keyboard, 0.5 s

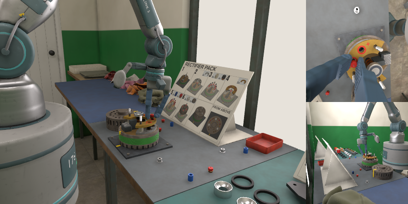R -11 288 839, -11 99 -1, -99 -11 -2, 14. Camera 399, 0 27 96, 100 0 0

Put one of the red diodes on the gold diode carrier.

> f2 w1 x4
